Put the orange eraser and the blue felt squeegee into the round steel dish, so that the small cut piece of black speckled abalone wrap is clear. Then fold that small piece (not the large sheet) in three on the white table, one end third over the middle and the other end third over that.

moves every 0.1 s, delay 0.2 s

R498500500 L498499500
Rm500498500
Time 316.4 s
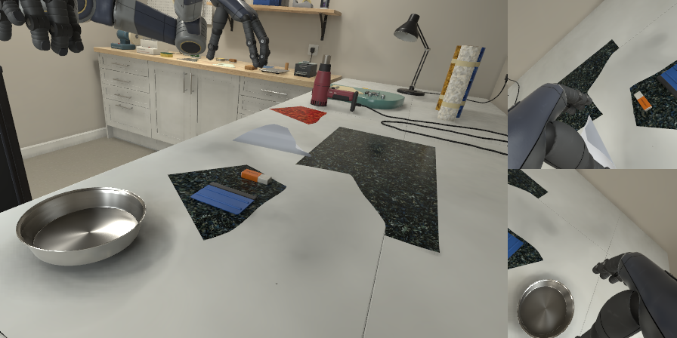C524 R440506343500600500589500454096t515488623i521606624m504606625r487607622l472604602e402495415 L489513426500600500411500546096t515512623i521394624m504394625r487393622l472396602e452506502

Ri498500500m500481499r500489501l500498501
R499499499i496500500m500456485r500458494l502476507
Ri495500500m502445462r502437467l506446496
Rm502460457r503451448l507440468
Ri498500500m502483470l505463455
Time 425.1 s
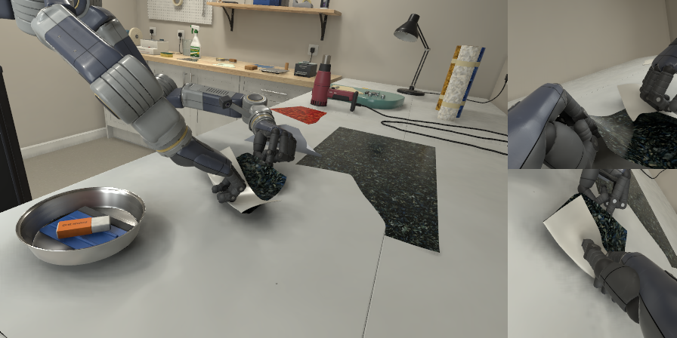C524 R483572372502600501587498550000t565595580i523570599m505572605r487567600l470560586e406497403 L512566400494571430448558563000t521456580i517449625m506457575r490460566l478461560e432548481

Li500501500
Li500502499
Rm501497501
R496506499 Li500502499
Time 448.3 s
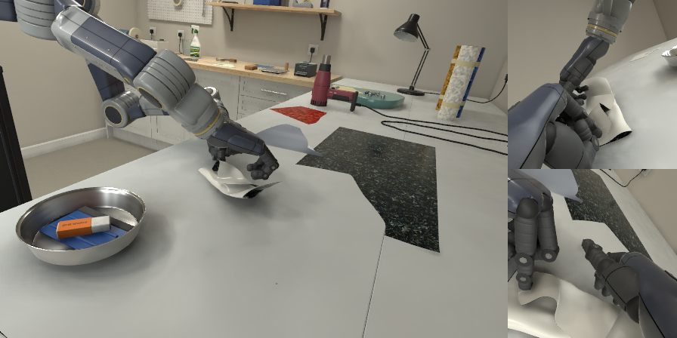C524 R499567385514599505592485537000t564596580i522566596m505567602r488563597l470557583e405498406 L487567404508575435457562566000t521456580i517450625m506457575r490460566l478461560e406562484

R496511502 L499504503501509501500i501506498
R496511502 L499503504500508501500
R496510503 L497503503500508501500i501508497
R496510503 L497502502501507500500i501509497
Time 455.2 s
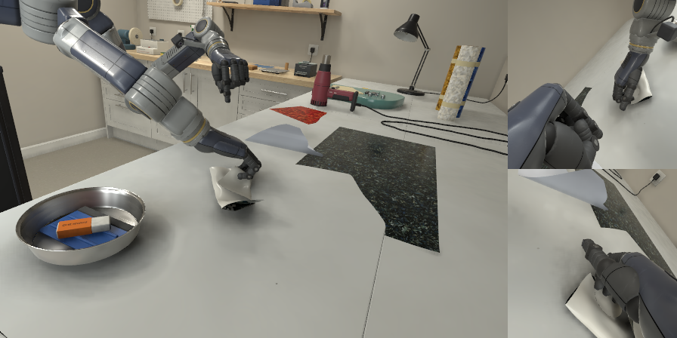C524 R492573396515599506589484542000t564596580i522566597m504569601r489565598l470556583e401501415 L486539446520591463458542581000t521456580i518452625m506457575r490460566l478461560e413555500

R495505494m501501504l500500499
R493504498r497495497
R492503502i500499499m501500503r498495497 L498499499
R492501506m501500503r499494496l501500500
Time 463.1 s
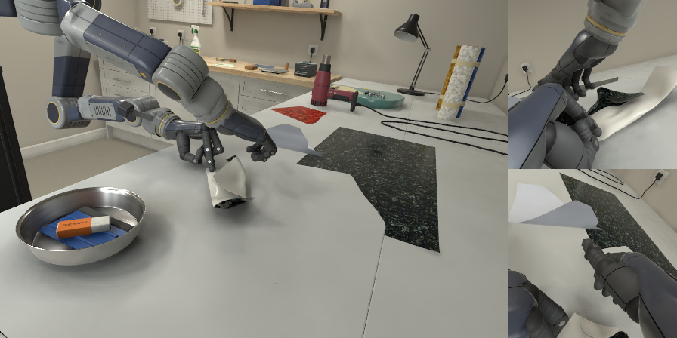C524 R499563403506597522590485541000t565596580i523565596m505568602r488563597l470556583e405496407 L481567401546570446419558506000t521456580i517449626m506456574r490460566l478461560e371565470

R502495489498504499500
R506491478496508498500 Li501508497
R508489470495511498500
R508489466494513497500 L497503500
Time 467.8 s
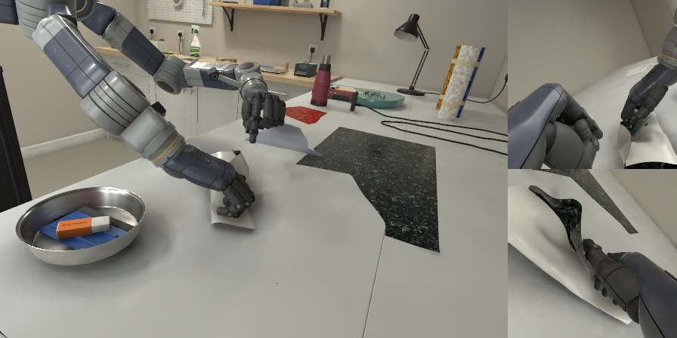C524 R490573365516599502598484509000t565596580i522565596m505567602r488563596l470556583e404500409 L504549397497575434466561571000t521456580i518452624m506456574r490460566l478461560e439536497

L494507486
L489508488
Rr501500500 L487508492
Rr501500501 L485509496
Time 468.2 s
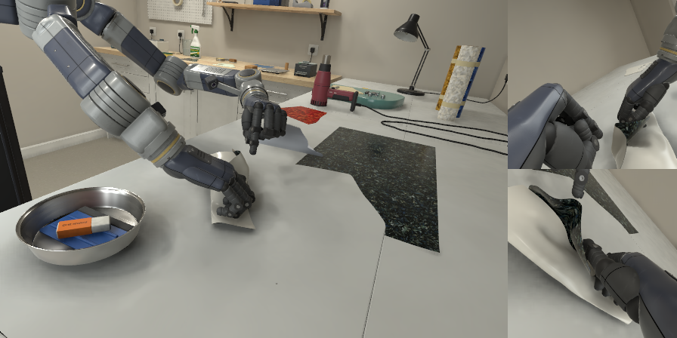C524 R490573365516599501598484509000t565596580i522565596m505568601r487563596l470556583e404500409 L502553391498575434466561572000t521456580i518452624m506456574r490460566l478461560e439537494

L485510499
Rm500498501 L485512500
L486513500i499499500
L487513500
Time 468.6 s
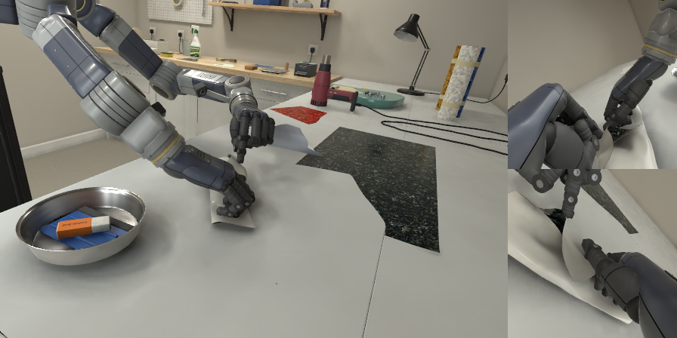C524 R490573365516599501598484509000t565596580i522565596m505568602r488563596l470556583e404500409 L496558391498575434466561571000t521456580i518452625m506456574r490460566l478461560e435541496

L488514499e493507501
L490515500i500501500e493506500
Ri501501500 L492515500i500503499e493507498
L494514500e495506497
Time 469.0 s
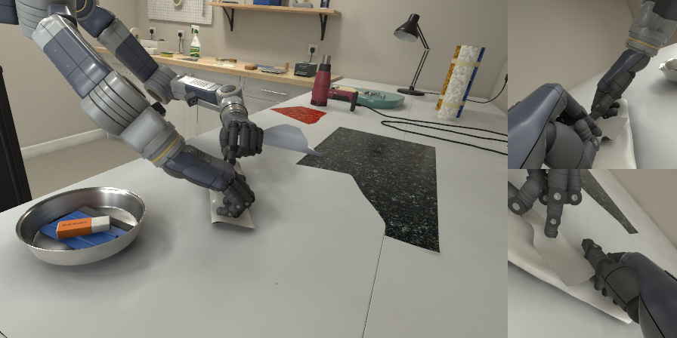C524 R489573365516599501598484509000t565596580i522566596m505568602r488563596l470556583e404500409 L492563391498575434466561571000t521456580i517449625m506456574r490460566l478461560e431545497

L496512500i501505498
L497508500i501506498
Li501507498
Lt499501500i501508497
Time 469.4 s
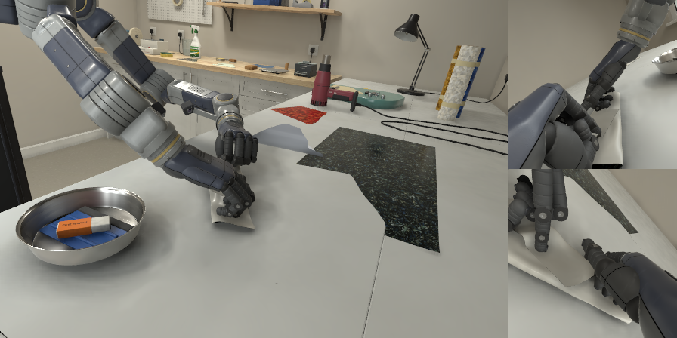C524 R490573365516599501598484509000t565596580i523566596m505568602r488563596l470556583e404500409 L490567391498575434466562571000t521455580i516447626m506456574r490460566l478461560e429547496

Ri499500500 Li501509497
Li502510496
L497504499501499500500i502511496
L495505498501497500500i502512496
Ri500499501r499500500 L493505497501495501500i502513495
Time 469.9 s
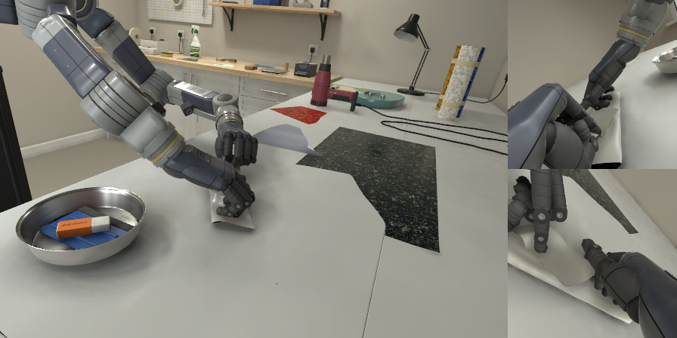C524 R490573365516599501598484509000t565596580i522566596m505568602r488563596l470556583e404500409 L490567391498575434466562571000t521456580i517448626m506456574r490460566l478461560e428547496

L492505496500494501500t501500500
L490505495500494500500i502514495
R497504500 L490504494501494500500i503514494
L489505493501494501500i503515494
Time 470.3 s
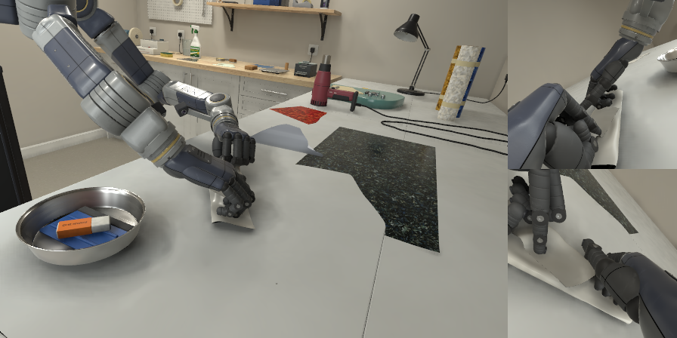C524 R490573365516599501598484509000t565596580i522565597m505567602r487563596l470556583e404500409 L490568391504575434460562567000t521456580i517448626m506456574r490460566l478461560e425549498

Ri501500499r501501500 L489505493501494501500i503515494
L488505493501496501500i501516493
L488505493501497501500i500517493e500498504
L488505494e501498503
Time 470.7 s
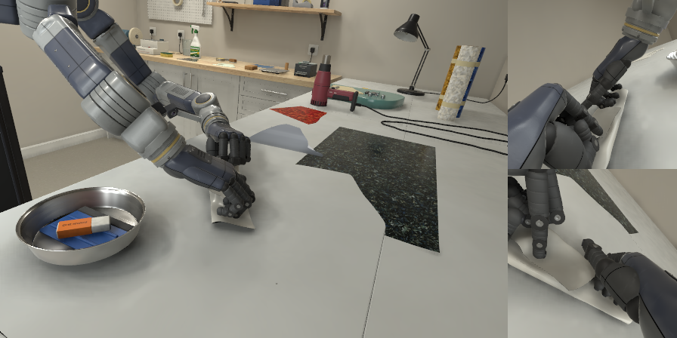C524 R490573365516599501598484509000t565596580i522565596m505567602r487563596l470556583e404500409 L489567390512575435453562563000t521456580i521449626m506456574r490460566l478461560e423549500

hold
hold
Rm501498500r500499500 Li503516493
L493506496501501501500
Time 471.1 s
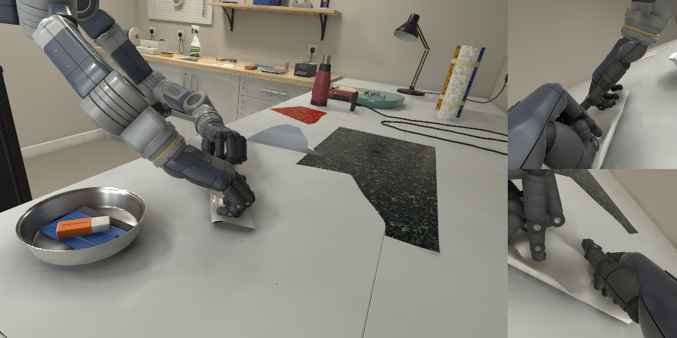C524 R490573365516599501598484509000t565596580i523565596m505567602r488564596l470556583e404500409 L488567389514575435451562561000t521456580i517450625m506456574r490460566l478461560e423548502

L493506496500496503500
Ri499500501 L493505497499492505500e496503500
Rm500499501 L493504496498489505500
L493503495497487505500l499501500
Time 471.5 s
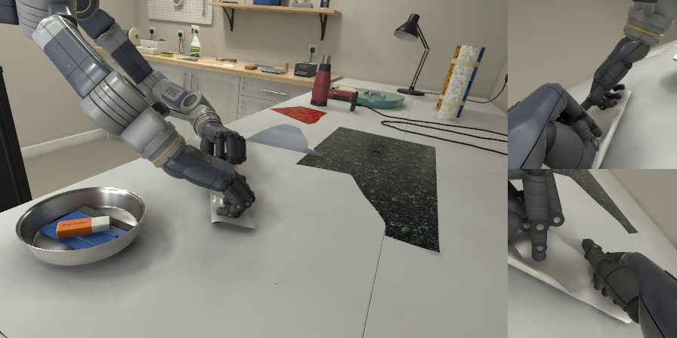C524 R490573365516599501598484509000t565596580i523565596m506567601r488563596l470556583e404500409 L488567389516574435445561557000t521456580i517449625m506456574r490460566l478461560e423549502

Rr499500501 L493504496496485505500
L494505497496484505500
Ri500500499 L495505498497484506500
Rm499499501 L496506499496484506500
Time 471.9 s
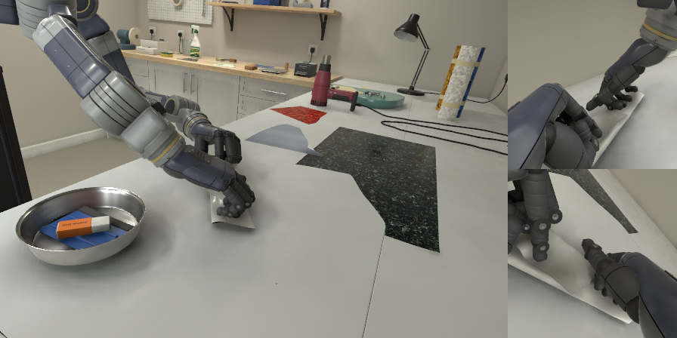C524 R490573365516599501598484509000t565596580i522566597m505568602r487563597l470556583e404500409 L487567389526571435431561539000t521456580i517452625m506456574r490460566l477462560e404562488

L496507500496484505500
Rr501499500 L496507500496484504500l501500500
L496508499496483504500
Ri501500500r501499499 L496508499495483504500
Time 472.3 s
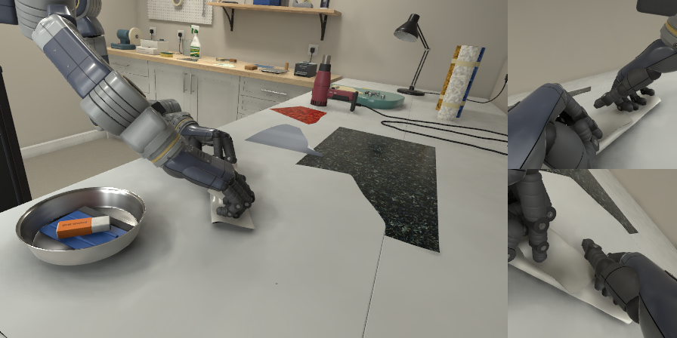C524 R489573365516599501598484509000t565596580i522566596m505568602r487563597l470556583e404500409 L487567389537569438420558517000t521456580i517453624m506456574r490460566l477462560e392565478

R498501500 L497507499495484504500
R499494501m500498500 L498507499495484503500l500499500
R501488503502499501500 L497507499495483503500
R504485506504498501500r499500500 L497506499494483502500
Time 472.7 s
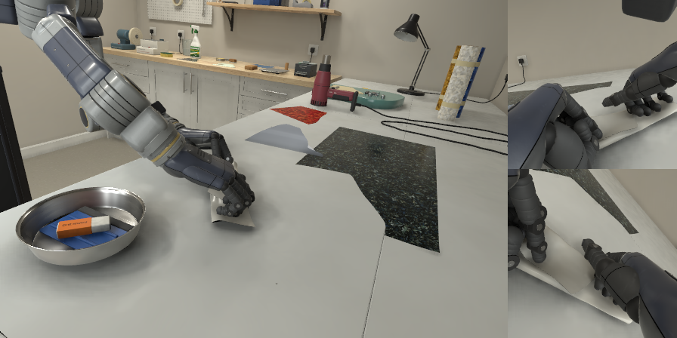C524 R490572365515599501598485509000t565596580i523566596m504567602r488562596l470556583e404499409 L487567389548566443417555493000t521456580i517453624m506456574r490460566l478461560e390566475

R508486508507496501500i500500501m500501500 L497505499495486501500
R511489510510495502500 Ll500501500
R511495511509496502500
R508503513506497501500
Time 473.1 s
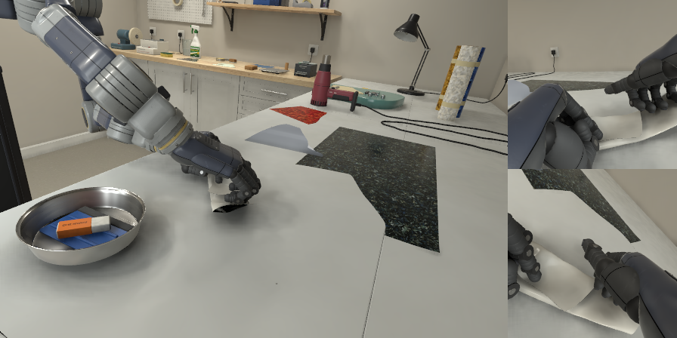C524 R493566369513598512598485513000t565596580i523566597m504567602r487562596l470556583e406497404 L487567389558563448419553474000t521456580i518454624m506456574r490460566l478461560e393565473

R504510512504499500500 Ll499500500
R502513509i500500499e502505494
R501515506501500500500e501506494
R499514503
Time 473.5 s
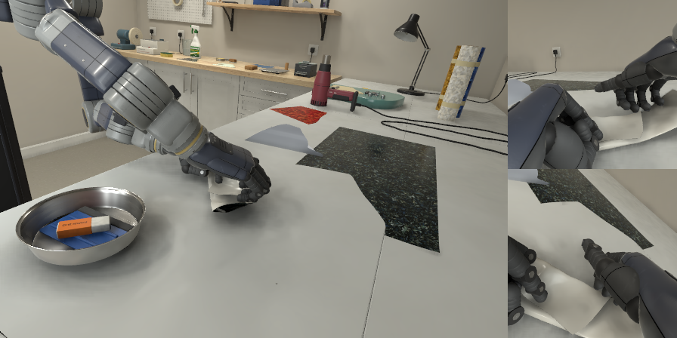C524 R496570374512597519598485514000t565596580i523566597m504567602r487562596l470556583e407498401 L487567389558563448419553474000t521456580i518455623m506456574r490460566l477461560e393565473

R498511502m501501500
Rm501501502r501501501
Ll501500499
R498506502m500501503
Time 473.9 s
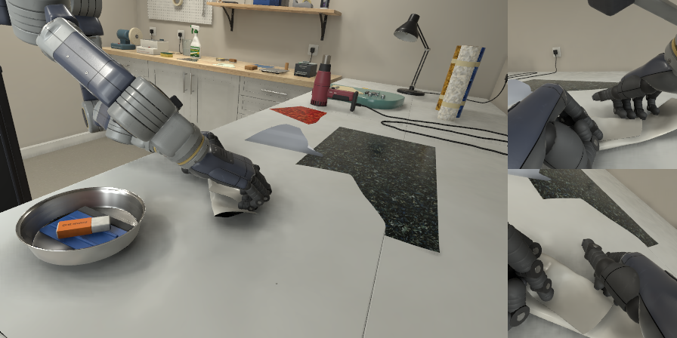C524 R497573374513597519598484514000t565596580i523566596m505567599r488562595l470556583e407500400 L487567389558563448419553474000t521456580i518454624m506456574r490460566l478461559e393565472

Rr500502502
R497506505m500501504
R497506510m500502504
R498506516
R498506521m500501505 Ll499500501
R497506526r500502502
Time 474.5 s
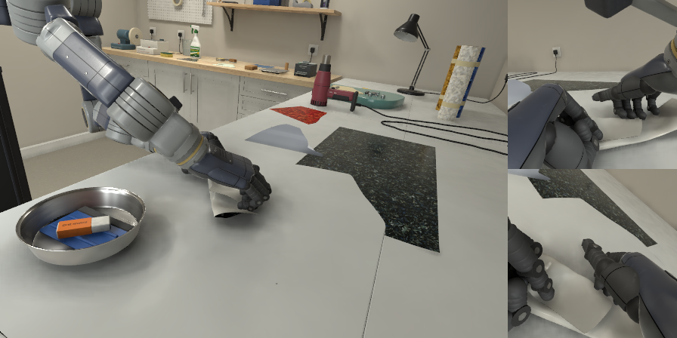C524 R496573375513597518598484513000t565596580i523566596m505567599r488563596l470556583e406500402 L487567389558563448419553474000t521456580i518454624m506456574r490460566l478461559e393565472

R497506525m500501505
R496506527m500501506r500501503
R495507526
R493507529m501501507r500500502
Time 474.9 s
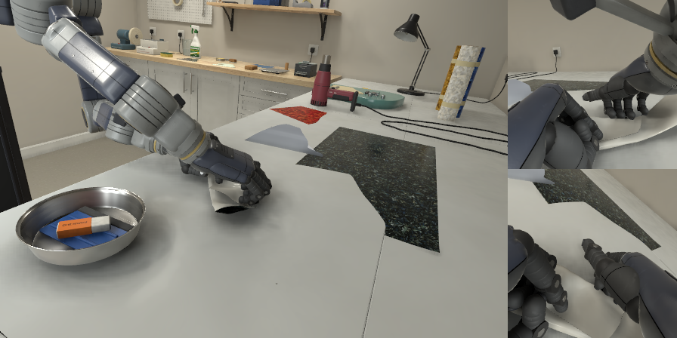C524 R497573380514597518598484512000t565596580i523566596m504568599r488564596l470556583e405500406 L487567389558563448419553474000t521456580i517454624m506456574r490460566l477461560e393565472

R492507527e495500511
R492507526r500499501 L497504500500500501500l501500500
R492508525r500498501l500500501
R492508521
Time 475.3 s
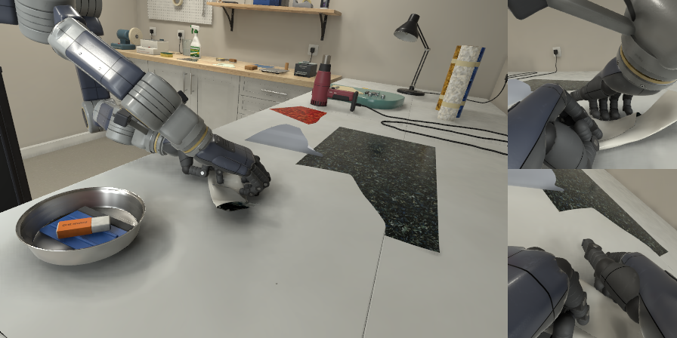C524 R496572388513597519598484513000t565596580i523566596m505568603r487564597l470556582e403499411 L487567389558563448419553474000t521456580i517453624m506456574r490460566l477461560e393565473

R492508522m500500502
R491508525
R491508526i499499500r501498502
R492508523m500500501
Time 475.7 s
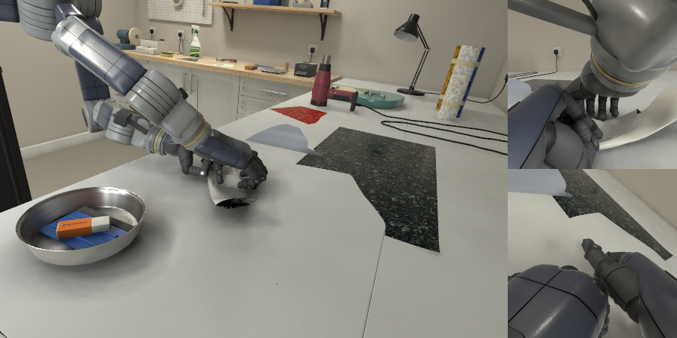C524 R495572394514597518598484513000t565596580i523566596m505568604r487564596l470557583e401499416 L487567389558563449419553473000t521456580i517453624m506456574r490460566l478461560e393565472

R492509521r502497502 Li503515493
Li503515493l499500500
R493509515 Li503514494
Rm500499500r501497503 Li503513494
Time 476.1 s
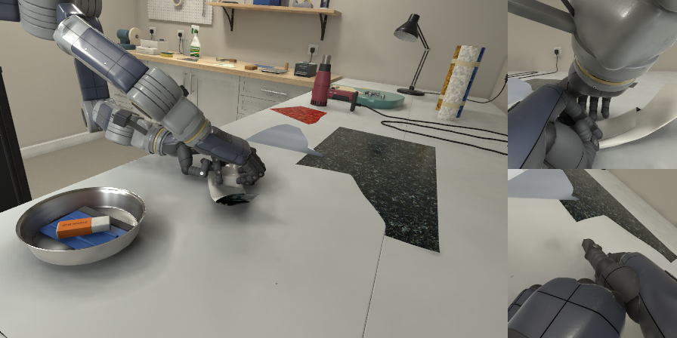C524 R495572396513597519598485513000t564596580i522565596m505568604r488564596l470557583e401498417 L487567389559562448420553473000t521456580i517454624m506456574r490460566l478461560e392565473

Rm500499499 L496502499i502511495
L494500498
Rm500499499r500497503 L491496498501501502500i502511495
Rm500499499 L485494500500502501500i501511495
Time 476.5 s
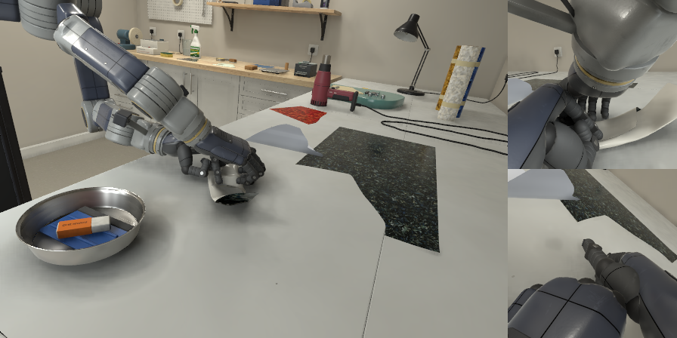C524 R495572396512597519598485513000t564596580i522565596m505568603r488563595l470557583e401498417 L487567389559562448420553473000t521456580i518454624m506456574r490460566l477461560e392565473

R493508514r500498504 L480494503501504501500
L477495507502506501500i500507496
Ri501500500m500499499 L477496511503509500500i500503499
L480498516504513499500i498493503
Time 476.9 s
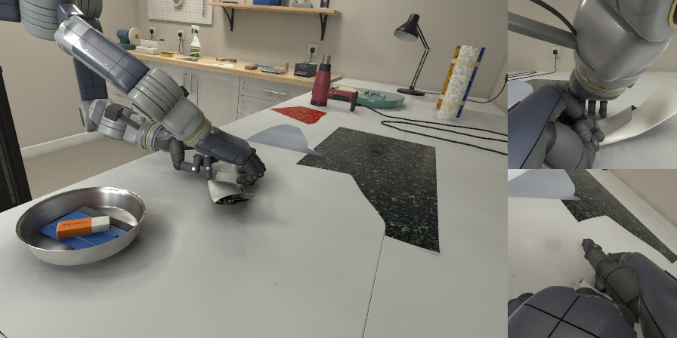C524 R495572397513597518598485513000t565596580i522566596m505568602r487563595l470557583e400499417 L481565389556564447418552477000t521456580i519462621m506456574r490460566l477461560e386566476

Rr501498505 L485498520505515499500i498492504
L488497520504514498500
L489497519504513498500i499496502
Rm500498498r501499505 L491498518504512498500
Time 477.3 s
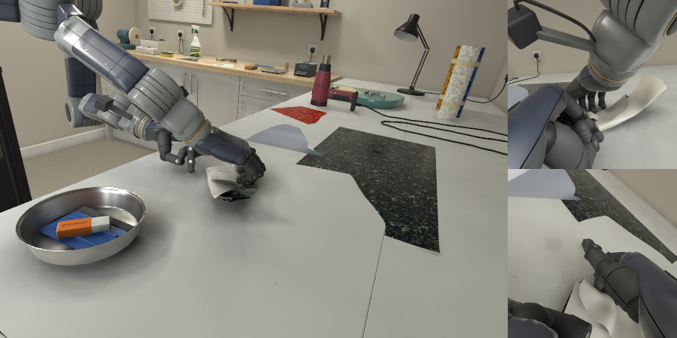C524 R495572397513597518598485513000t565596580i523566596m505568602r487563595l470557583e400499417 L473564396545567441416554496000t521456580i518455623m506456574r490460566l477461560e373565481

L494498518503512498500
L495498518503511498500
R492508514501499501500 L496497519504512498500
R490508516499500501500i499500501r501499506 L497497521504514497500
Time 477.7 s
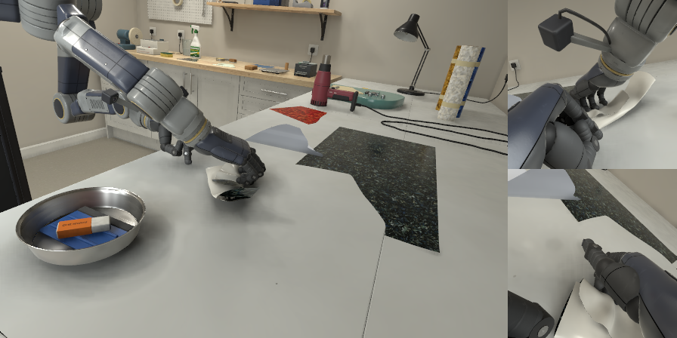C524 R495572397513597518598484513000t565596580i523566596m505568602r488563596l470557583e400499417 L470564404537569437418556514000t521456580i517454624m506456574r490460566l477461560e367563484

R489508518498500500500 L497496523504515496500
R488507522497499500500e491500514 L498493528504516496500
R487508526497499501500i500499500m500496498 L500491532504517495500
R487508530497498501500m500495497 L504489534504517495500
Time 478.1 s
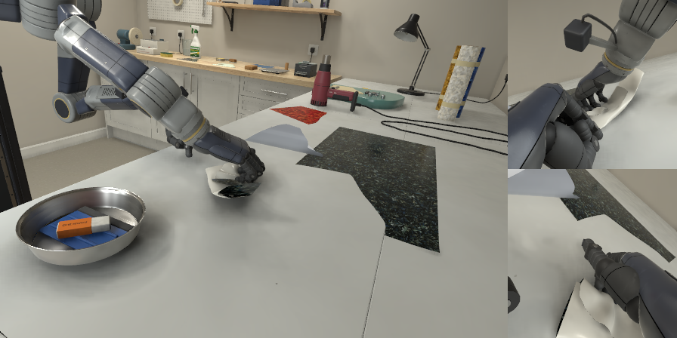C524 R494572397515598514598484511000t565596580i522566596m505570602r488564597l470557583e398498421 L469563413527572436426558534000t521456580i517454624m506456574r490460566l477461560e368564484

R487508533497497501500r501496502 L508488533505517496500
R488508532m500494497 L512486530508516495500
R489508531r501495501 L516484527511514495500
R490508527r501495501 L521481526512513495500
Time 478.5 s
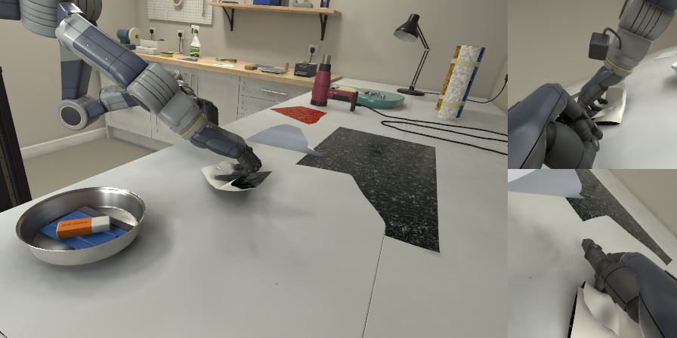C524 R492572402515599508598484511000t565596580i522565596m505568601r488565599l470557583e395498426 L472558427516575435442560555000t521456580i517454624m506456574r490460566l477461560e383566472

R491507525r501494501 L525478527512512495500
R491507522m500500499 L526476528512512495500
R491507520m500502501 L526476528512513494500
R492507514m500503502r500494500 L525477527512513494500e554472514
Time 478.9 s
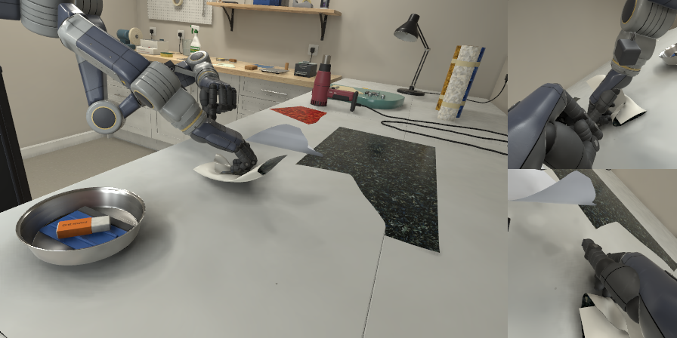C524 R491573409515599508598484512000t565596580i522565596m505564599r488565598l470557583e393498429 L482550438512584446459553574000t521456580i517454624m506456574r490460566l477461560e412560463

Rm500503503 L521480523511510495500e541475522
Rr500500499 L512488513506505497500e521486516
R497506500r500503499l500500499 L504496502502502499500e506496506
R497506501m501501503 L499500499
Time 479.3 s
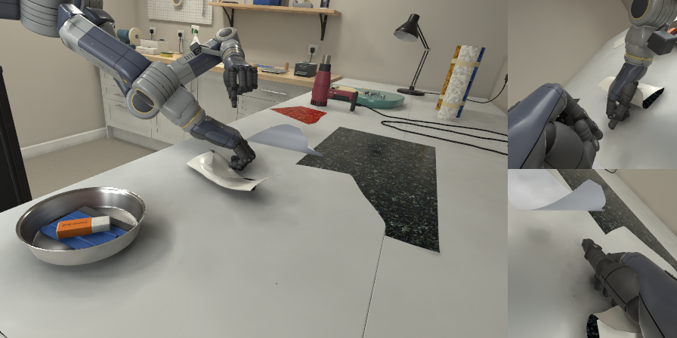C524 R490573413515598509598484513000t565596580i522565596m505567600r488559598l470557584e391498431 L492541450511590458477543587000t521456580i517454624m506456574r490460566l477461560e429550470

Rr500503499 L499500499
Rm501502503
R497503501
R498496502m500501503
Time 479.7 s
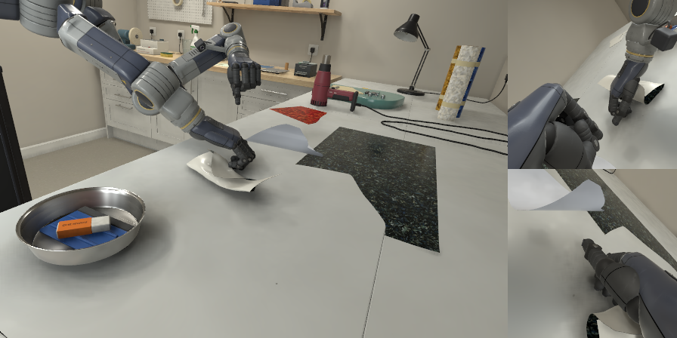C524 R490573413515598509598483513000t565596580i522565596m505567601r488563596l470557583e391498431 L493541450511590459478543588000t521456580i517454624m506456574r490460566l477461560e430550470

R498489502500498502500l501499500
R497482503500493500500e502488499
R494480501500488500500m500499498e506487495
R492483498500486500500l499500500e507490493
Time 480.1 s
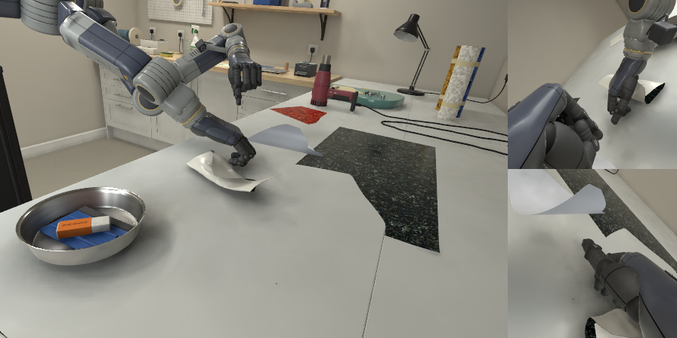C524 R490569414514599510597485518000t565596580i522565596m505568604r488563596l470556583e391495431 L493541450511590459478543588000t521456580i517454624m506456574r490460566l477461560e430550470

R492487496500485500500
R492492494499484500500 L499500499
R491494491499484499500
R491496490500484499500
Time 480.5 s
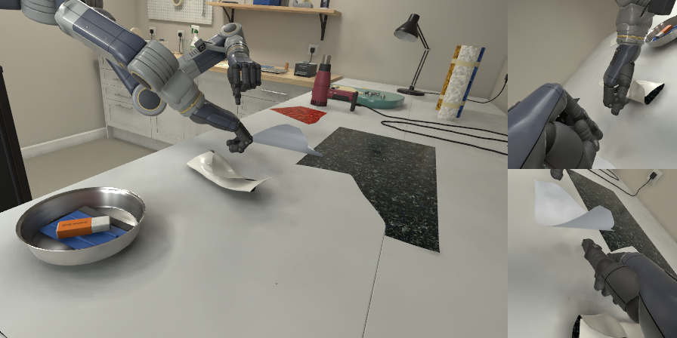C524 R487563413511599511591485539000t565596580i522565596m505568602r488563596l470556583e394492428 L493541450511590459478543588000t521456580i517454624m506456574r490460566l477461560e430550470

R491499490499486500500
R492506491499492500500
R493512493500496500500e504504493
R494515495
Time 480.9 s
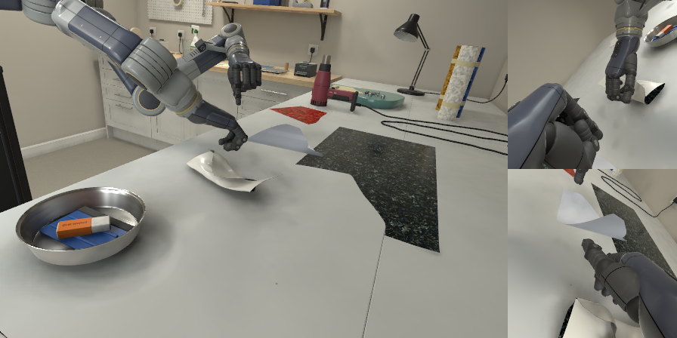C524 R483564409510599512581485556000t565596580i522565596m505568602r488563596l470556583e397493424 L493541450511590459478543588000t521456580i517454624m506456574r490460566l477461560e430550470

R495515496
R495514496
R495515497r499500501
R496517497m499500502
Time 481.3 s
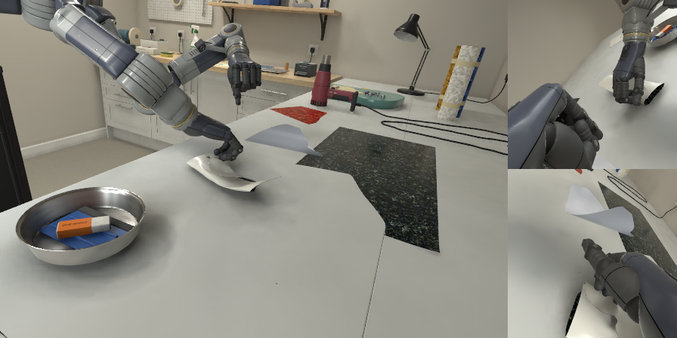C524 R481569408510599513580484558000t565596580i522565596m505567600r488563595l470556583e398496422 L493541450511590459478543588000t521456580i517454624m506456574r490460566l477461560e429549470

R498516497
R498513497i500501500r500501502
Rm500501503r500501503
Rm500501504
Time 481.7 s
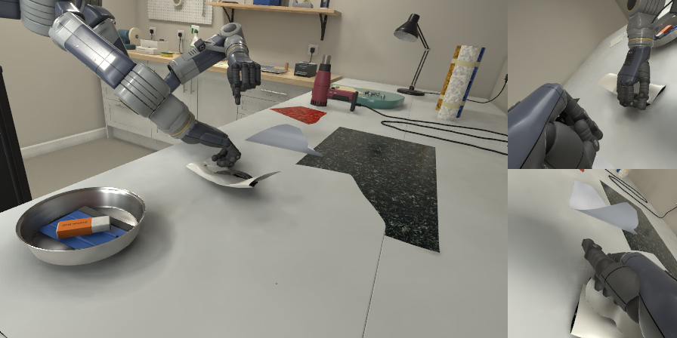C524 R481572408511598513580483558000t565596580i522565595m505567599r487562594l470556583e398498422 L493541450511590459478543588000t521456580i517454624m506456574r490460566l477461560e429549470

Ri501502501r500502504
Ri501502502m500502505
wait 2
Rm499502505r500503504
R498508497
R498501499i500502502
R498496501e501495501
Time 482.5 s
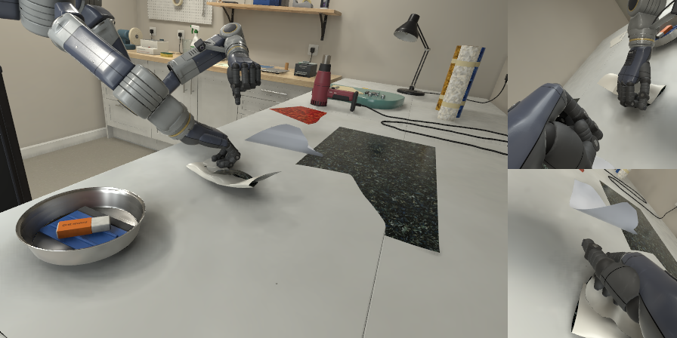C524 R481572408512598513580483558000t565596580i523565596m505567601r488562596l470556583e398498422 L493541450511590459478543588000t521456580i517454624m506456574r490460566l477461560e429549470

R496498503m500502503e500494502
R493501505
R494508506i500499500
R495514505i499499499m500501500r500501501
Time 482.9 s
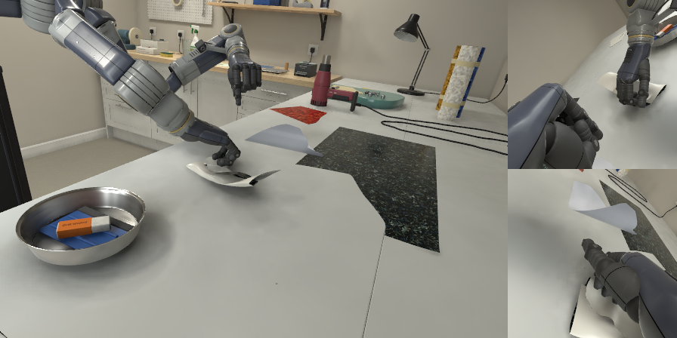C524 R480571408510599512581484557000t565596580i523567598m504568604r488564598l470556583e397496424 L493541450511590459478543588000t521456580i517454624m506456574r490460566l477461560e430550470

R495513504r500501501
R495510504m501501501r500501501 L500500500
R495502505i500499500m501500502
R494496506r500500501
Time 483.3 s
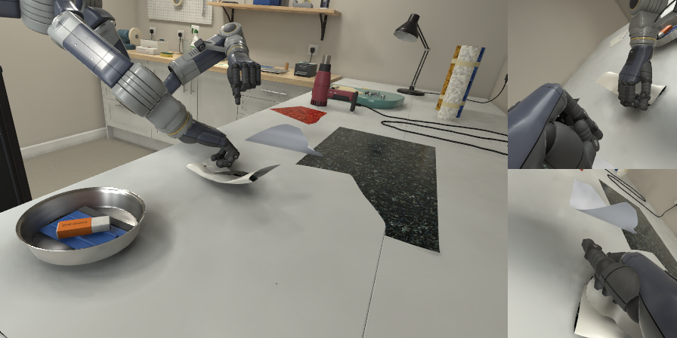C524 R480572408512599513581483557000t565596580i522566596m504569602r487564597l470556583e397497423 L493541450511590459478543588000t521456580i517454624m506456574r490460566l477461560e430550470

R492497509m501499501 L498499500
R491501510
R492509507
R495515503r501499500
